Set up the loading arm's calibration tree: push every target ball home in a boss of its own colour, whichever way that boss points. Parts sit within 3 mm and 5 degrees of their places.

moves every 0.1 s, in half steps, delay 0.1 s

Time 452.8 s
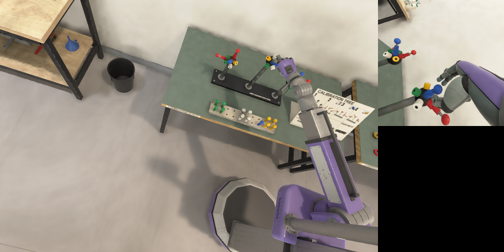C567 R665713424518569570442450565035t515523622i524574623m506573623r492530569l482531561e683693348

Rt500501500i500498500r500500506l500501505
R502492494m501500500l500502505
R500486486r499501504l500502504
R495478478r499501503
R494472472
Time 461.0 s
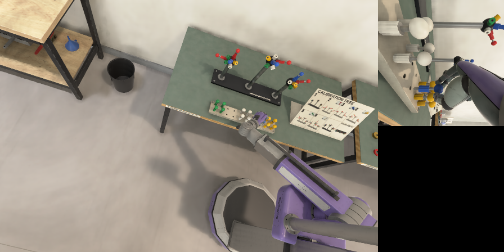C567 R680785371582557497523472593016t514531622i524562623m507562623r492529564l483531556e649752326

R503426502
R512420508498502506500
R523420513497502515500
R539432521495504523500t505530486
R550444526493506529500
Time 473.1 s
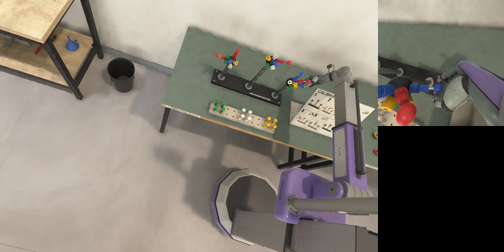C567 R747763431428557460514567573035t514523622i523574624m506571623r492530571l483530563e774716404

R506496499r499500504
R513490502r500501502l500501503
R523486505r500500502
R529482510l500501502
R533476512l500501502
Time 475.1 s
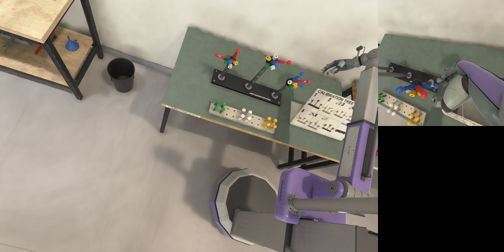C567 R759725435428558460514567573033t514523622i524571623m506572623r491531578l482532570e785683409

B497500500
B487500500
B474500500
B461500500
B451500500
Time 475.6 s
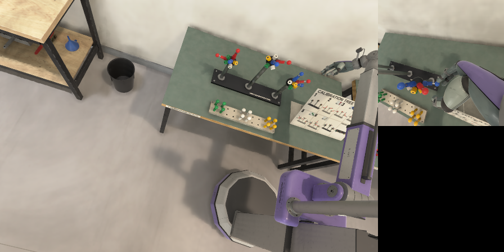C567 R758726430428557460513567573033t514523622i524571623m506572623r491531578l482532570e783683403

B443500501
B440500501
B440500500
R502500501 B443500500
B450500500
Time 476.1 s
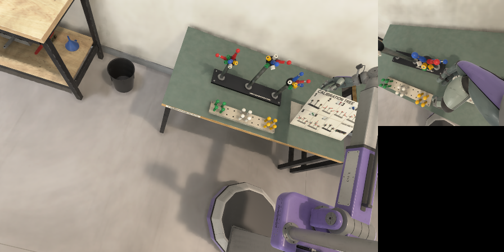C567 R748725401428557460513567573033t514523622i524571623m506572623r491531578l482532570e774683375

B460500500
B473500501
B486500501
hold
hold
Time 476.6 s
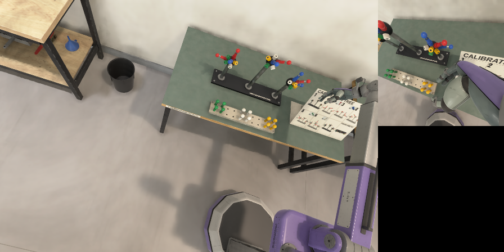C567 R741725383429558460513567573033t514523622i524571623m506572623r491531578l482532570e768683358

hold
hold
R494504494502500497500
R487512491506498492500
R477522485509496487500
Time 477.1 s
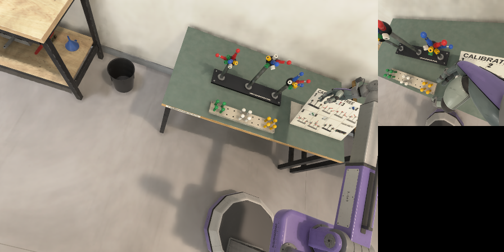C567 R741726384429558460514567573033t514523622i524571623m506572623r491531578l482532570e767684358

R471530483514496483500
R459540478517494478500
R454548475520494473500
R451554473521494471500
R447556472521492468500
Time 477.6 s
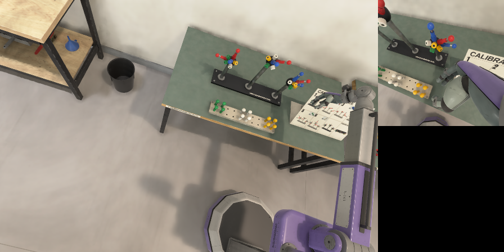C567 R733736380442574466521554581033t514523622i524571623m506572623r491531578l482532570e752688348

R445556471521492468500
R445554471523492469500
R447556472523494469500
R448558473521494471500
R449558471521494471500
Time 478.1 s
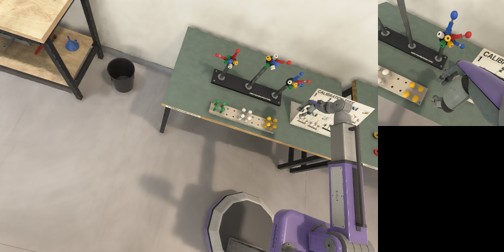C567 R720752374467592479527531591033t514523622i524571623m506572623r491531578l482532570e729700333

R449558471521492471500
R449562471521492471500
R453566474520494473500
R460570476516496479500
R471570479510498485500
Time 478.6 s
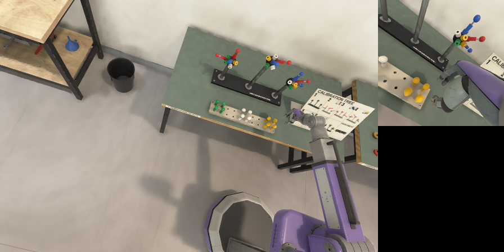C567 R707769368493600495526506596033t514523622i524571623m506572623r491531578l482532570e708716317

R485566483506498492500
R493560488
R500550493
R502540497
R502532497
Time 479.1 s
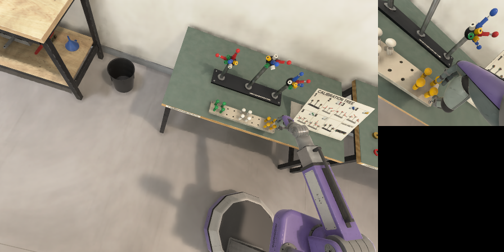C567 R703786365500600500524500597033t514523622i524571623m506572623r491531578l482532570e702731312

R501524498
R502514497
hold
hold
hold
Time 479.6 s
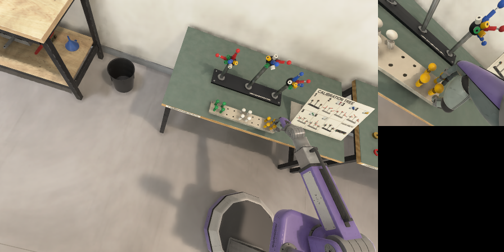C567 R703791364500600500524500597033t514523622i524571623m506572623r491531578l482532570e702735312

hold
R502498501t501502500m500499500
R503498502t501505500i500497500m500495500
R503498502
Rt500505500i500497500m500495500
Rt500504500i500497500m501495500
Rt500504500i500497500m501495500
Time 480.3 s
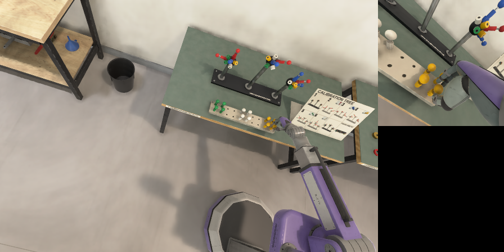C567 R704791365500600500524500597025t515528622i524568623m506567623r491531578l482532570e702735312

Rt500501500i500497500m500495500
Rt500499500i500496500m500501500
hold
Ri500496500
Rt500508498i499498500m500495499
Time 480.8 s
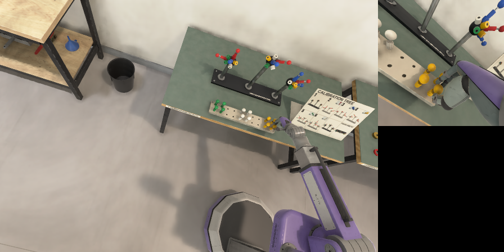C567 R704791365500600500524500597022t515528622i524564623m506565623r491531578l482532570e702735312

Rt502518494i499494498m499490497r500499496l501500497
Rl502499496
Rt502519493i499491497m499490496r500499496
Rt502521492i498489497m500489495r500499496l501499496
Rt502522492m500488495r500499496l501499496
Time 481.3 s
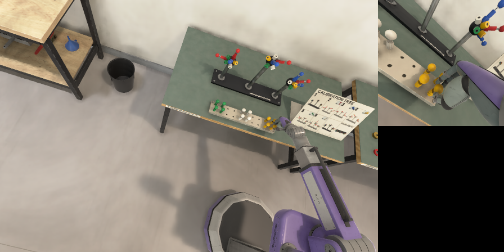C567 R704791365500600500524500597018t515531622i524563622m506563623r492530575l483531567e702735312

Ri498489497r500499496l501499496
Rr500499496l501500496
Rr500499496l501500497
R501494498
R501484498r500499496l500500498
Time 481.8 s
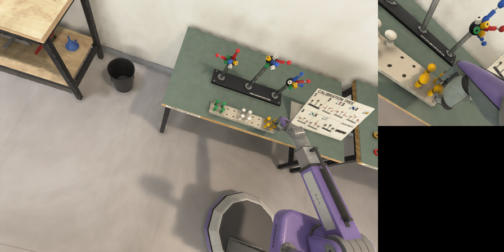C567 R704791365500600500524500597017t515531622i524563622m506563623r492529570l484530560e702735312

R501476498
R501472498r500500496l500500498
R503470499
R503462499
R503452499r500500497l500501500
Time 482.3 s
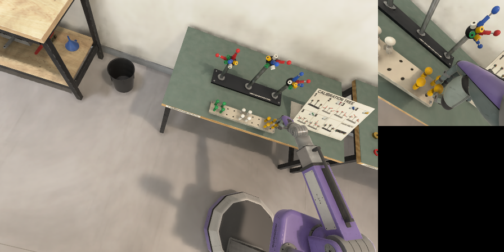C567 R704785365500600500524500597017t515531622i524563622m506563623r492528566l483530557e702731312

R501438498
R503426499502500501500
R506422502506498502500
R514426504512494503500t502523491i498488497m499487495r500501498
R520436506522490507500t502525490i498487497m499486494
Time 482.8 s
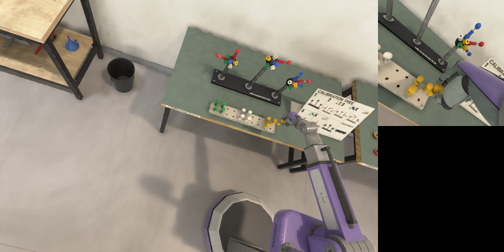C567 R704768366499600503523497597017t515531622i524563622m506563623r492528564l483531557e703718311

R523448505527486510500t502527488i498486496m499485493
R526458505529486510500t503530486i498484495m500484492
R524464507531486511500
R526468508533486512500i497485495
R527470506533486512500
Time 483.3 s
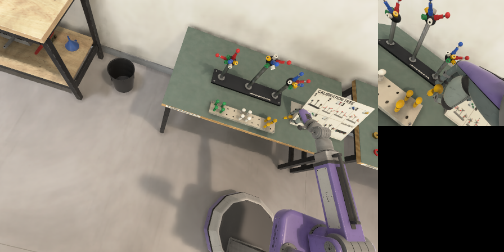C567 R710756369489596526513475596016t515531622i525562623m507563623r492529564l483531556e713714304

R527470506534486510500
R527470506531486511500
R527470506531486511500
R527470506533486512500
R527470506533486512500
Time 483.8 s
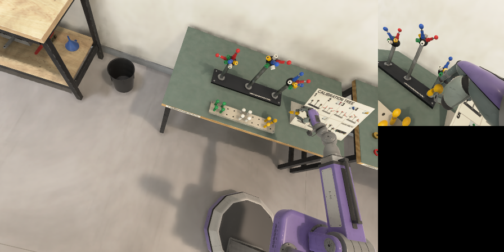C567 R716748371476583550505450586017t515531622i524562623m507563623r492529564l483531556e725718298

R526470508533486512500
R525470509532486509500
R523474508529486510500
R520478506525488509500
R514482504519490508500
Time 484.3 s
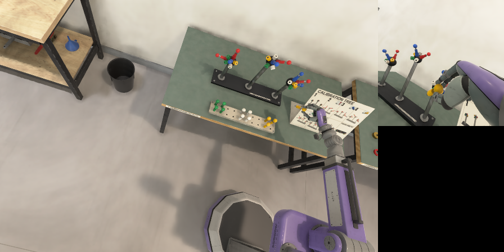C567 R722740374462565566501429570017t515531622i524562623m507563623r492529564l483531556e736724298

R511488502514494504500
R504492501509496504500t503527488i498487496m498485493
Rt503521491i498490497m498488495l501500500
R501496498
hold
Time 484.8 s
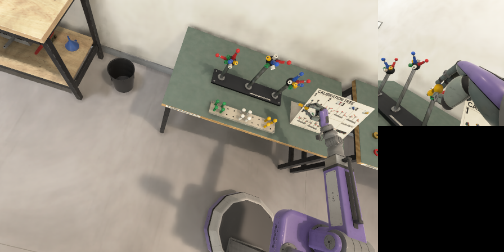C567 R723738375458558570500423564017t515531622i524563623m506563623r492529564l483531556e741727300

R501498498t502521492i498489497
hold
B500505500
B500513500
B500522500
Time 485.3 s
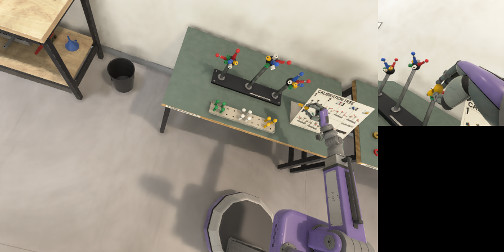C567 R723738376458558570500423564017t515531622i523563623m505562623r492529564l483531556e740727300

B500531500
B500540500
B500547500
B500553500
B500560500
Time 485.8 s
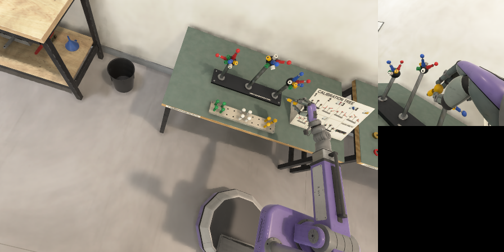C567 R703738382458558570500423564017t515531622i523563623m505562623r492529564l483531556e723727306

B501565500
Rt500521492 B501566500
B500568500
B500569500
B500570500
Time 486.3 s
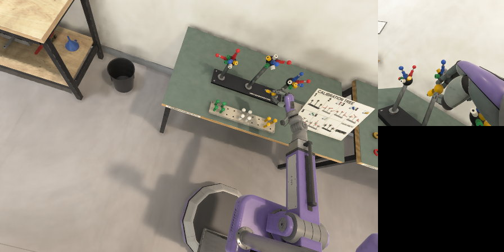C567 R669738394458558570500423564017t514531622i523563622m505562623r492529564l483531556e690727317

B500567500
B500562500
B501558500
B501553500
B500547500
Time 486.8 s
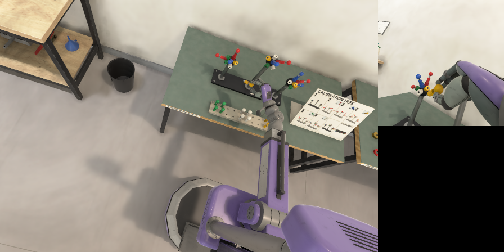C567 R636738405458558570500423564017t514531622i523563622m505562623r492529564l483531556e656727329

B500539500
B500530500
B500521500
B500511500
hold
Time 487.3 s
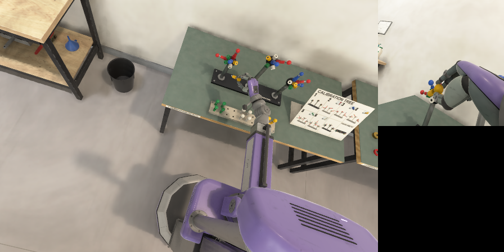C567 R620738410458558570500423564017t514531622i523563622m505562623r492529564l483531556e638727335

hold
hold
hold
hold
hold
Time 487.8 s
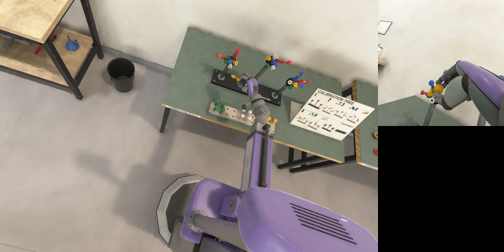C567 R620738410458558570500423564017t514531622i523563622m505562623r492529564l483531556e637727335

R510496507
R520494518
R532490531
R545488541
R551490553
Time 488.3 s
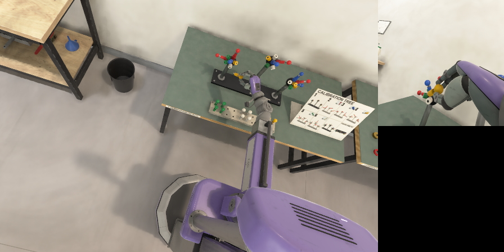C567 R624737415458558570500423564017t514531622i523563622m505562623r492529564l483531556e640726339

R551492560500500500500t502523491i499488497m500488494
R540498560t503526489i498486496m500486493
R524506554500500500500t503529487i498485495m500484492
R508512539t503530486i497484495
R498512525t503527489i498486496m500486494
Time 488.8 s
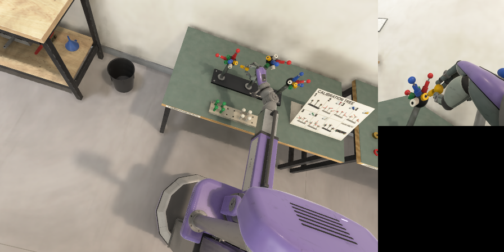C567 R634737430457558569500423564016t514531622i523562622m505562622r492529564l483531556e650726354

R496506509t502521492i498490497m500489495
R499500502
hold
hold
R498500503500498500500
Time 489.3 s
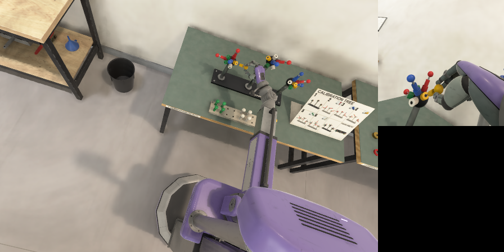C567 R634739433457558569500423564017t514530622i523562622m505562622r492529564l483531556e650728358

R496504507
R493508510499498502500
R493508510
R494506508
R496504507
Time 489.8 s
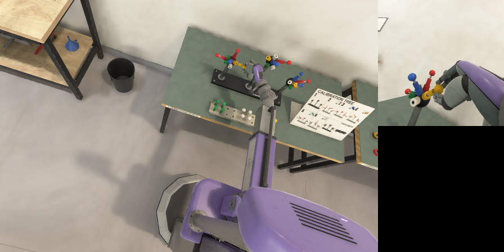C567 R632741435456558568499424565017t514530622i523562622m505562622r492529564l483531556e650729360

R497504505
R497504505
hold
hold
R499498497
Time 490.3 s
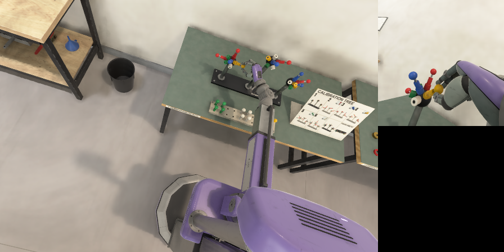C567 R631742437456558568500424565017t514530622i523562622m505562622r492529564l483531556e649731362

hold
hold
R500498500
R498500503
R497504505
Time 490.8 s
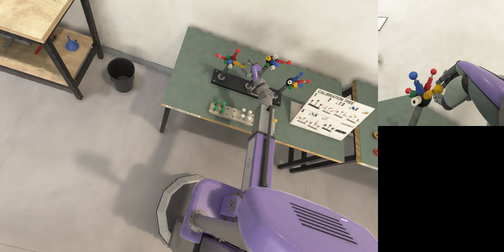C567 R631742437456558568500424565017t514530622i523562622m505562622r492529564l483531556e649731362

R497504505
R497504505
R498502503
R498502503t503523491i499488497m500488495
R497502505t504526489i498487496m500487494
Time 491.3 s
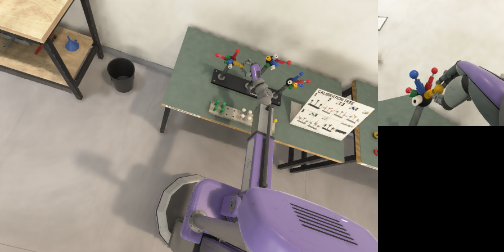C567 R630743438456558569500424564017t514530622i523562622m506562622r492529564l483531556e648732364

Rt504529487i498485495m500486493
Rt504531486m500485493
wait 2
R497500501
R498498499
R499498497
R501496496
hold
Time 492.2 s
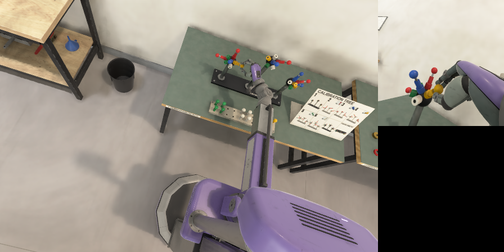C567 R630743438456558568500424565016t514530622i524562622m507562622r492529564l483531556e648732364

hold
Rt502517494i499492498m499492497
Rt500501500i500501500m500501500r500500499
Rt500499500r500500499
Rr499500500
Rt500500499i500501500m500500499r499500500
Rt500500499m500501500r499500500
Rt500496500i500505500m500505500r500500501l500500501
R501496496t501493500i500508500m500508500r500501507l500500502
Rt501495500r500501506l499500507
Rt501498500i500503500m500503500l500501510
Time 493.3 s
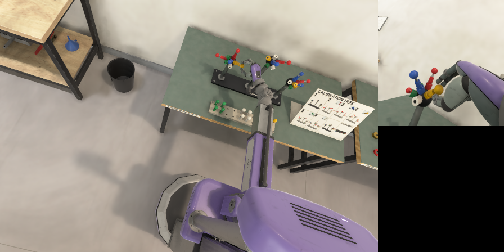C567 R630743438456558568499424565028t514525622i524568622m507568622r492529566l483531557e648732363

R504494493t500501500r499502508l499501508
R509488487r499501503
R513482477r499501503l500501502
R516476472i500501500r500501503l500501502
R516476472r500501503l500501502
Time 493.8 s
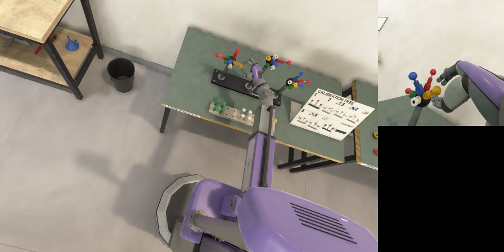C567 R632741436456558568500424565033t515523622i524571622m507571622r491531575l482532566e649730361

R515478477r500500502
R511484483r500500501l500500503
hold
hold
hold
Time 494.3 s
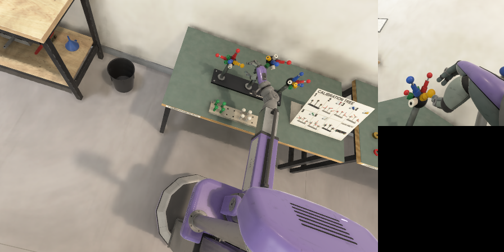C567 R635737431456558568500424565034t515523622i524572622m507571622r491532578l482533570e651726357

R508502491498498496500
R517508482494496494500
R527512470491492492500
R536518459489490488500
R546522452487488484500
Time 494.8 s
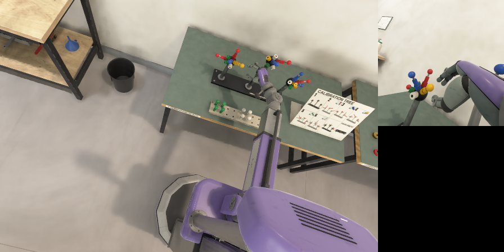C567 R639739427456563564493427568033t515523622i524572622m507571622r491532578l482533570e655726355

R556528444483486479500
R562532438481484478500
R565534435479482477500
R566532433479482477500
R565532435479482477500
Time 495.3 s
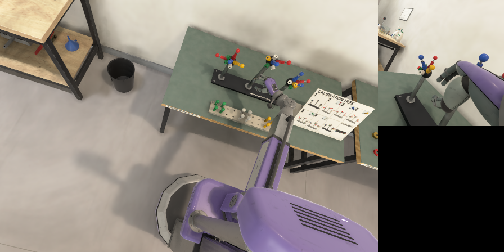C567 R654748412462579548471441576033t515523622i524572622m507571622r491532578l482533570e669723347

R563532434479482477500
R562532435479484477500
R562532435479484477500
R562532435479482477500
R562534435479482477500
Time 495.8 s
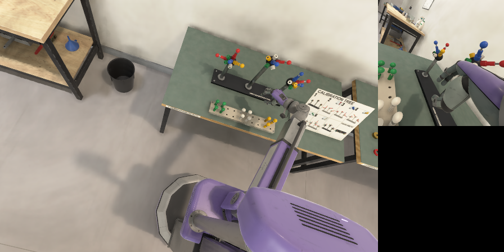C567 R670758394474592528450462578033t515523622i524572622m507571622r491532578l482533570e683720341

R562534435479482477500
R561534437479484477500
R560536439479484477500
R553538441481484478500
R548542445484486480500
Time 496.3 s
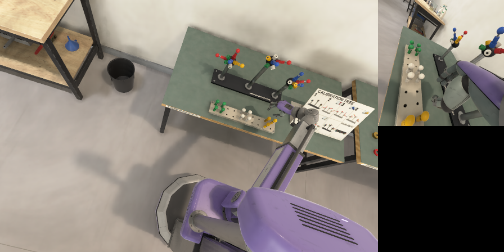C567 R686768377491599509434487574033t515523622i524572622m507571622r491532578l482533570e694719336

R536550457488490485500
R522558467491492489500
R509560479
R500554488
R499546494
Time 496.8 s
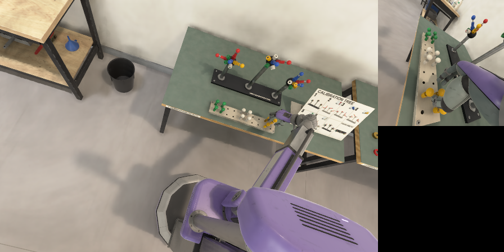C567 R693782368500600501428500570033t515523622i524572622m507571622r491532578l482533570e699727333

R499538497
R498530499
R498524499
R498514499
hold
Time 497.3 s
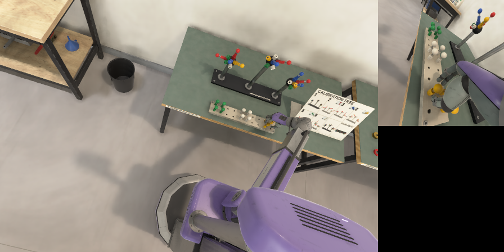C567 R693791368500600500428500570033t515523622i524572622m507571622r491532578l482533570e698736333

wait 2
R500496500t500504500m499498500
R499496502t500505500i500498500m499496500
R497498501t500505500
Rt500504500m500496500
Rt500504500i500498500m500496500
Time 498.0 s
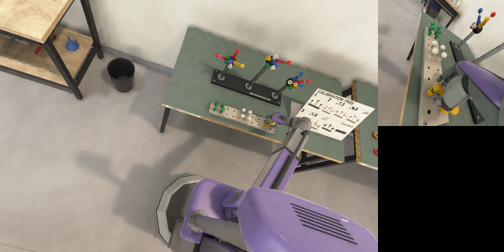C567 R693791368500600500428500570027t515527622i524570622m506568622r491532578l482533570e698736333

Rt500504500
Rt500504500m500496500
Rt500499500i500498500m500501500
hold
Ri500498501
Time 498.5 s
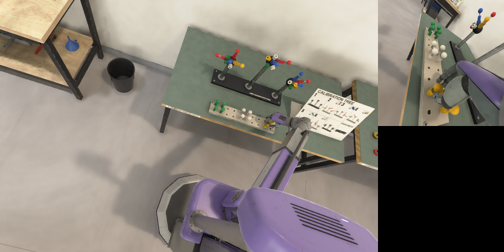C567 R693791368500600501428500570021t515530622i524568622m506565623r491532578l482533570e698736333

Ri500498501
Ri500496500
Ri500493499
Ri500493499
Rt501508498i499496499m500497499r500500499l501500500
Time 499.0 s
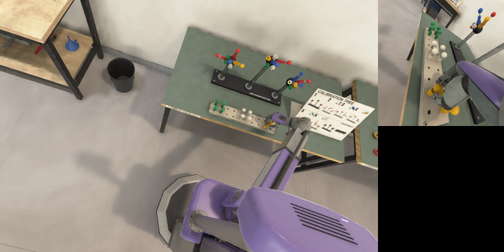C567 R693791368500600501428500570022t515528622i524564623m506566623r491532578l482533570e698736333

Rt502520493i498493498m500492497r500499496l501499497
Rt504530487i497488497m500487495
Rt504529487i497484495r500499496l502499496
Rt503524490i498484496r500499496l502500496
R500492500t503520492i498485496m499490496r500499496l502500496
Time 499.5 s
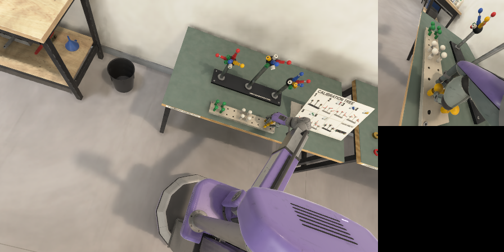C567 R693791368500600501428500570017t515532621i524565623m506564622r491531575l482531567e698736333

R500484500r500499496l501499496
R500476500r500499496l500499496
R499472497
R499468497m500491497r500499496l500500497
R500462500r500499496l501500497
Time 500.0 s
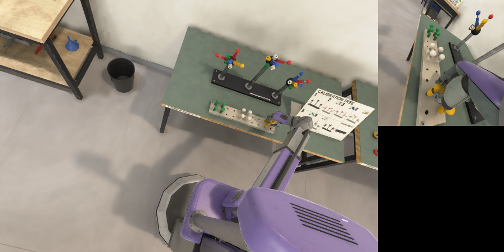C567 R693787368500600501428500570017t514532621i525564623m506564622r492529570l483530560e698733333

R501450503
R502438504r500500496
R498428506
R492422509501502498500
R479424517506506494500t504523491m500490496r500500497
